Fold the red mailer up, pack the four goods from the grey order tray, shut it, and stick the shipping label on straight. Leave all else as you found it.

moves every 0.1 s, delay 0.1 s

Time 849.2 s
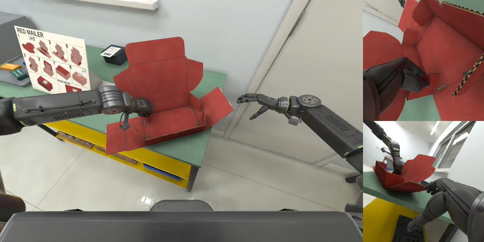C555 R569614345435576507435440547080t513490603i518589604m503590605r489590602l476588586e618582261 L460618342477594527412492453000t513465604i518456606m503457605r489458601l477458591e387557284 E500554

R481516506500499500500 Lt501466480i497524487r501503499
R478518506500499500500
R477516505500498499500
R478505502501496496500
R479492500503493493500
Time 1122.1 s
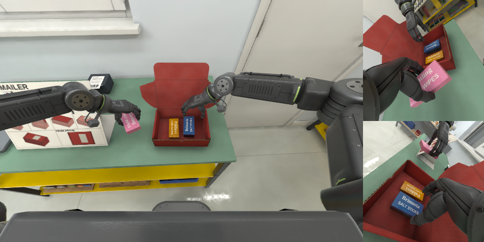C555 R514618342499600498402500518065t512500605i517578605m504578605r489578602l477579590e596555299 L449614332498600502412499452051t512493605i518430605m504430605r489429602l477427592e379549271 E500554

R523471493495521502500 L548504512501508500500
R523471494495521502500 L548504511501510500500
R519469498494521503500 L547505509501514500500
R515467501493521504500 L546507508502518500500
R512466503493520505500 L543511508502520500500e535510533
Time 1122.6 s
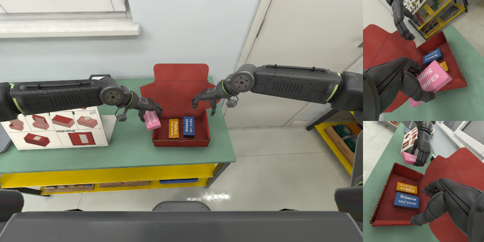C555 R523607340495600492412499548065t512500605i517578605m504578605r489578602l477579590e605548291 L469617337498600503407499464051t512493605i518430605m504430605r489429602l477427592e391549289 E500554

R510465504492520505500 L541516508502521500500t502476496
R509466504492519505500 L538522509503521499500
R509467504492519506500 L534529510503520499500
R509467505492520506500 L523536508502514499500
R508467506492520506500 L512541505
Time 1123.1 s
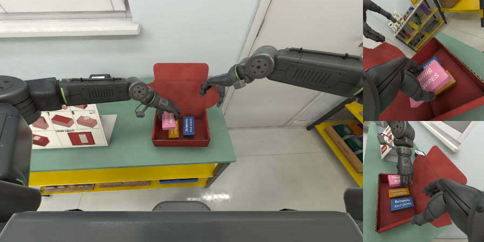C555 R528592342483597484430500571065t512500605i517578605m504578605r489578602l477579590e609542286 L487624341499600506400500494050t513493605i518430605m504430605r489429602l477427592e405556301 E500554

R506466509492520506500e501486496 L503540501e513524504
R504467512493519506500 L499534500
R501469517493519507500 L498525499
R498471522493519508500 L500517499
R496472525493519509500 L500511499
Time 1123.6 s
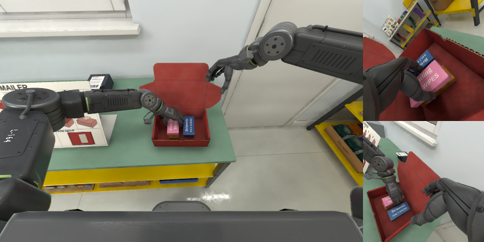C555 R530578346469593480453504588065t512500605i517578605m504578605r489578602l477579590e610537284 L490639343500600507400500500050t514493604i518430605m504430605r489429602l477427592e412565303 E500554

R495473526494519509500 L500507499
R494476528494519508500
R493481530493520507500e482488515
R491489536491520506500
R490496539491519506500
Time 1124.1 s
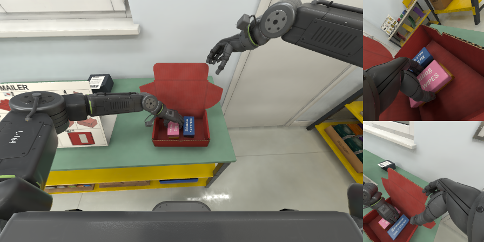C555 R527567358452586481479509597065t512500605i517578605m504578605r489578602l477579590e605533289 L490642343500600507400500500050t513493604i518430605m504430605r489429602l477427592e412567303 E500554

R490501536492516504500
R491502529494512503500
R494502518496507502500
R497501508499504501500
hold
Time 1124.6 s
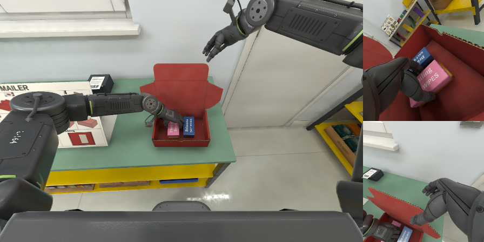C555 R524567372443580482499520598065t512500605i517578605m504578605r489578602l477579590e595532297 L490643343500600507400500500050t513493604i518430605m504430605r489429602l477427592e413568303 E500554

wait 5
R499499499
Lt500477497m499507499
hold
hold
Lt500482498i500510499m500505499
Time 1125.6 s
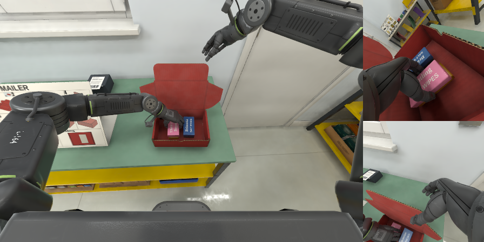C555 R523567373443580484500520598065t512500605i517578605m504578605r489578602l477579590e595532297 L490643343500600507400500500052t513494604i518429605m503429605r489429602l477427592e412568303 E500554

Lt500494500i500503500m500502500r500501500l500499500
Lt500501500i500499500m500499500r500499500
Lt500501500i500499500r500498500
Lt500501500i500498500m500498500r500498500l500498499
Lt500502500i500498500m500497500r500497500l500497499
Lt500505500i500494500m500494500r500494500l500494498
Lm501494500
Lt500503500i500497500
